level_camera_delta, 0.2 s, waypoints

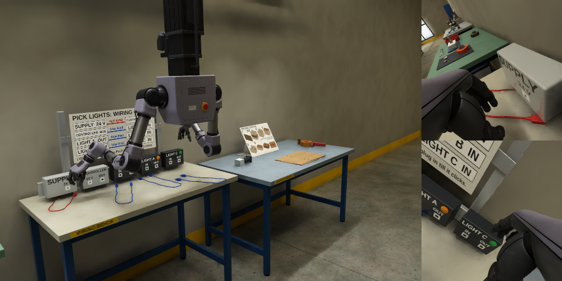R -197 432 2303, 0 100 0, -68 0 73, 96, tips 15 -12 123, 26 105 124, 5 106 125, -16 106 122, -40 102 103. L -779 566 1804, -16 97 19, 77 1 63, 32, tips 15 -23 124, 23 -70 125, 5 -70 125, -11 -40 66, -27 -38 60. Base. Camera 677, -1 19 98, 100 3 0

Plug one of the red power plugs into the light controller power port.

R500500500t500500500i500500500r500500500 L489520501499515499501t500500500i500500500m500500500r500500500l500500499 B500500500
